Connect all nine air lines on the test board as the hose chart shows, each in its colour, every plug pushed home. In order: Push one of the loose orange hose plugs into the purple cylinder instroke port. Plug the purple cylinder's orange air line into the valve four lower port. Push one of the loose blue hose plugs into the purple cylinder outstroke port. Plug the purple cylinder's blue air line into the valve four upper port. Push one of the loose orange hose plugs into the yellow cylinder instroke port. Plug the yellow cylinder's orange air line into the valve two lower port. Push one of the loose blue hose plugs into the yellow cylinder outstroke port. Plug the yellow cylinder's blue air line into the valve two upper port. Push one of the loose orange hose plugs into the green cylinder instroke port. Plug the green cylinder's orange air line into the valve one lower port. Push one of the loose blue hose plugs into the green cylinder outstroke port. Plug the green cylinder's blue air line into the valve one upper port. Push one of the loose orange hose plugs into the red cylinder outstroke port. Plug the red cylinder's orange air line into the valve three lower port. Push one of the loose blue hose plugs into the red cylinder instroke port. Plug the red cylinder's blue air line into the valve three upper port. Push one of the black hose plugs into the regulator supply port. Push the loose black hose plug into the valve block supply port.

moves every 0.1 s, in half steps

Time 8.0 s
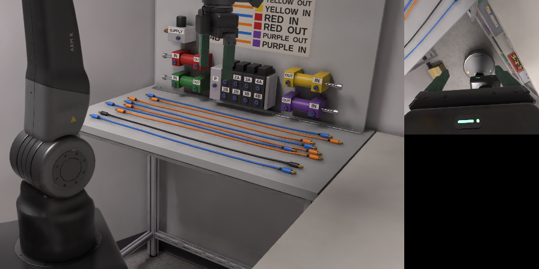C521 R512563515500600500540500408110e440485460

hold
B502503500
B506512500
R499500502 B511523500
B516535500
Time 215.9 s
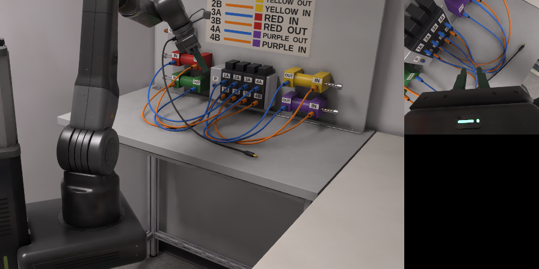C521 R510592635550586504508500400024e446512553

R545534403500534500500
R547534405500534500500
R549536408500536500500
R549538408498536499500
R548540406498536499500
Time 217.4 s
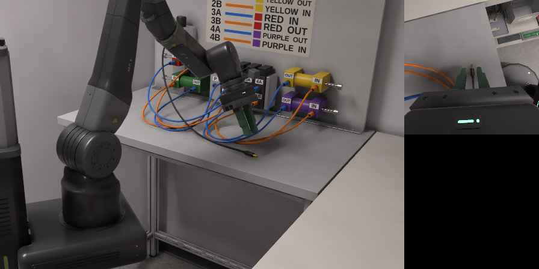C521 R543622576538587467434500425024e464514551

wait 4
R500500500
hold
hold
hold
R496516500
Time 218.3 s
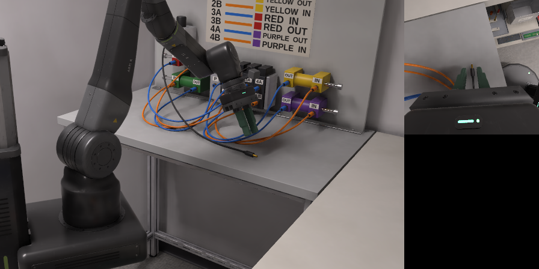C521 R543622576538586467434500425024e464514551

R495534501
R495550501500502500500
R496554500
R496546500
R498530499
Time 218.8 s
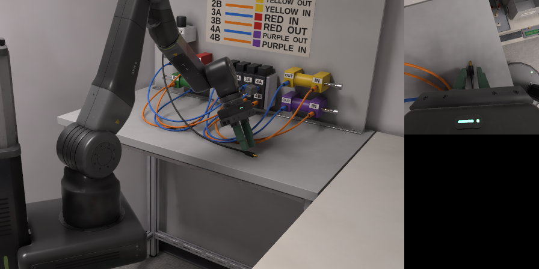C521 R542634577538586467434500425024e469518557

R498518499
R498512496
R498508499
R500504500
hold
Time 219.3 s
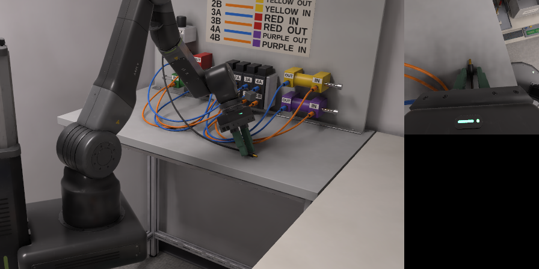C521 R542638577538587467434500425024e471519559

hold
R498498499500500500476
hold
hold
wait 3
R497490498
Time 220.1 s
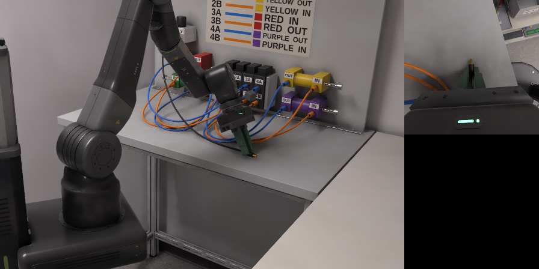C521 R541638577538587467434500425012e471519559

R497476498500496500500
R487454502500488500500
R472434504500480500500
R453426509500472500500
R435432515500466500500
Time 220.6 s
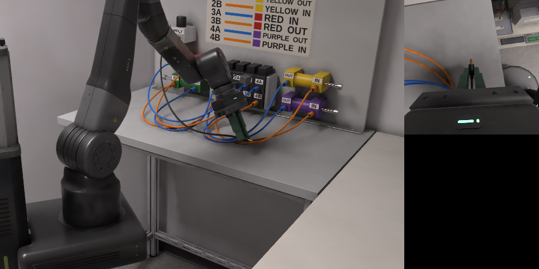C521 R536624578542586473445500416012e460513549

R423444524500462500500
R416458532500462500500
R421470544500462500500
R428476560499462502500
R436482574501462503500
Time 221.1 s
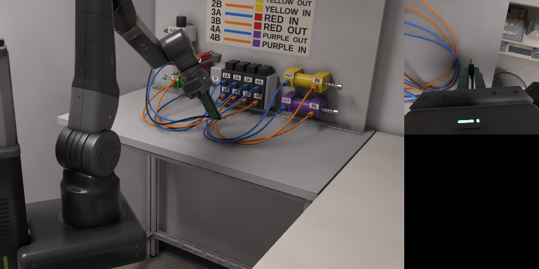C521 R515613589550586489478500402012e444508536

R440488583502462501500
R447494590502462501500
R456500595499460502500
R465506600499460502500
R474506603502462501500
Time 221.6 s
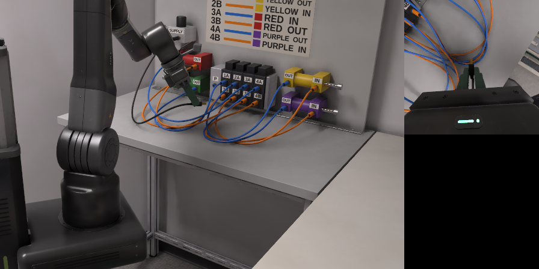C521 R501612613550586506514499401012e443509541

R485506605502462501500
R493506603502460501500
R498508603502460501500
R501508600502460501500
R509510600500462500500
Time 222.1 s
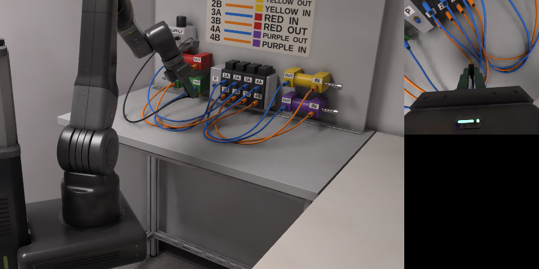C521 R499614642544587524549500413012e445513556

R516510600500462500500
R523510599502460501500
R529510596503460499500
R534508592503464499500
R538506589502468501500
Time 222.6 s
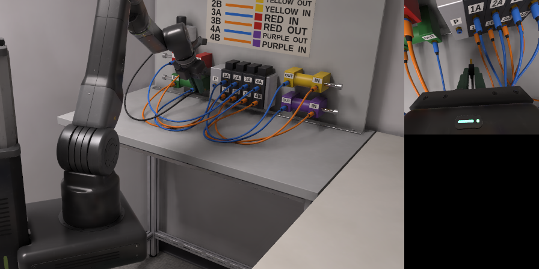C521 R505617669533586538576500436012e452521574

R535504574500476500500
R526504550500484500500
R515500525
R507496509
R500496500
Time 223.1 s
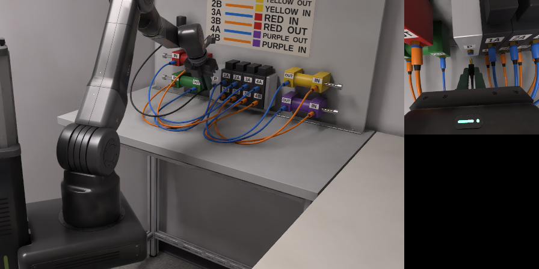C521 R512618681527587542584500446012e457527583

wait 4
R500498496
hold
hold
hold
R500498500
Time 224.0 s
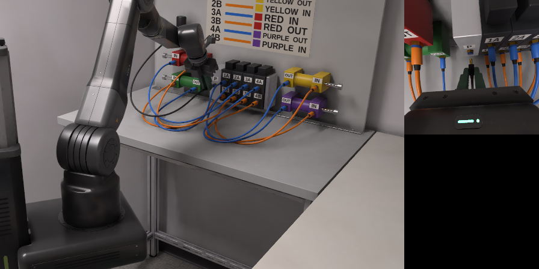C521 R512618681527587542584500446012e457527583

R502498504
R504500505
R506500506
R505498507
R505496507
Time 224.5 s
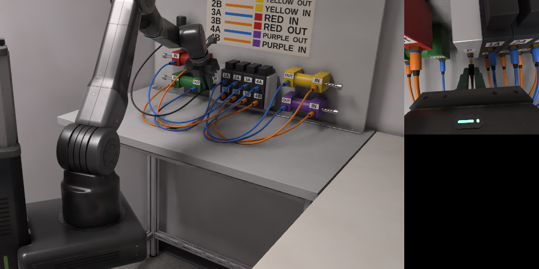C521 R513618683527587542584500446012e458529584

R505498507
R505498507
R505498507
R507498509
R507498511
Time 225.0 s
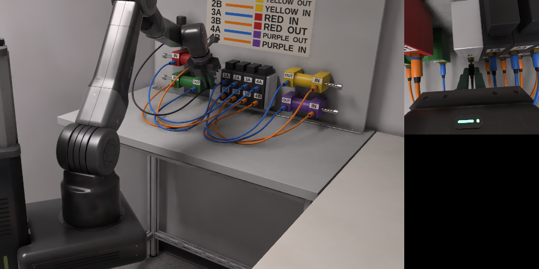C521 R514618685527587542584500446012e458530586

R509498512
R510498515
R510500515504498498500
R508498514
hold
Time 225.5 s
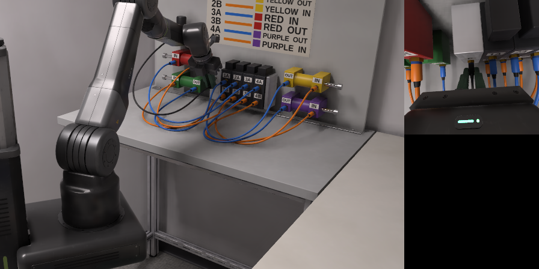C521 R515618686526587541584500446012e459532588

R502500501500500500500
R502500501503500499500
hold
hold
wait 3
R503500506504500498500
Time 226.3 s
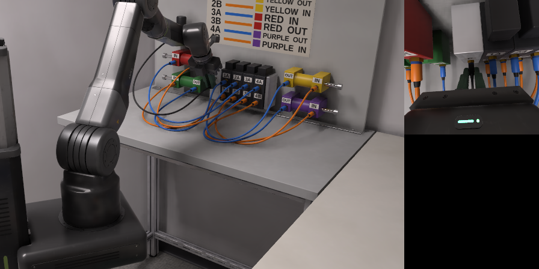C521 R515618686526587541584500446012e459531587

R506500510
R509500512
R510500515
hold
R510500515
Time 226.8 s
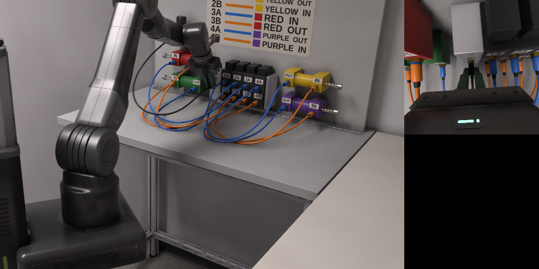C521 R515618686526588541584500446012e459532588

hold
hold
R511500516
R514500520
R515500522
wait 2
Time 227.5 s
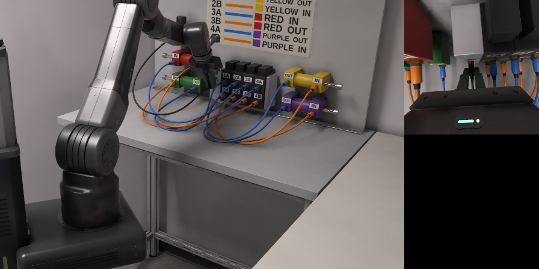C521 R515618687526588540584499446012e460533589

R505498507
R501500498506500497514
R499498497505500499512
R499498497
hold
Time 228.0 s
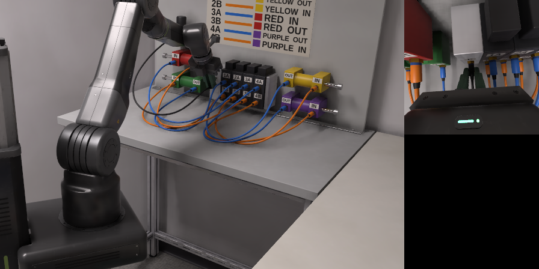C521 R515618687527587542584500446014e459531587

hold
hold
R498496496
R495488493
R492474486
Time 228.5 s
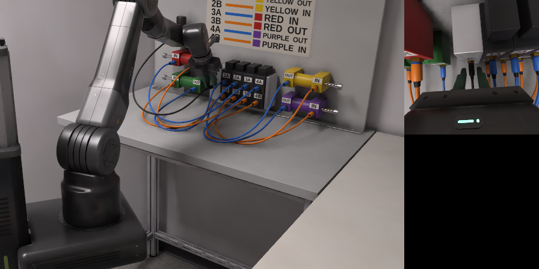C521 R515618686527587542584500446024e459531586

R485452475
R476434465
R468424456
R467418450500500500536
R469416450
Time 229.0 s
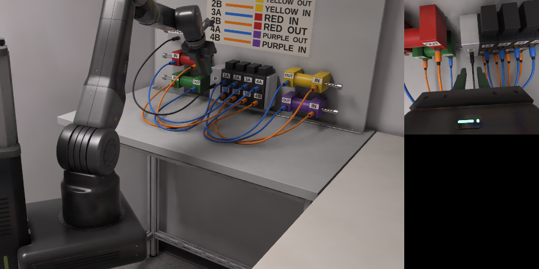C521 R509601677527586543584500446024e453521573

R471416451
R471418451
R470418448
R473424452
R478432459
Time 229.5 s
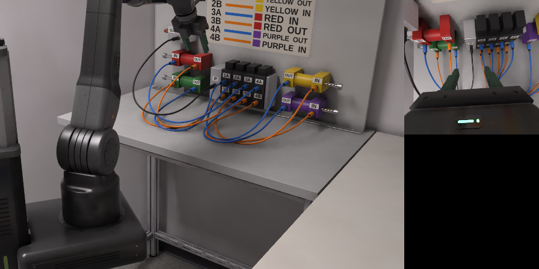C521 R501579664527586543584500446060e447513556

R485452470
R491470481
R494484490
R498494496
hold
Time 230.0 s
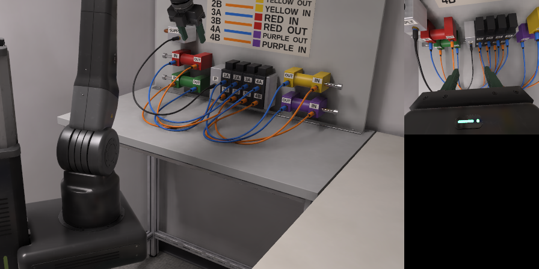C521 R498571659527586543584500446060e445511550

hold
hold
hold
hold
hold
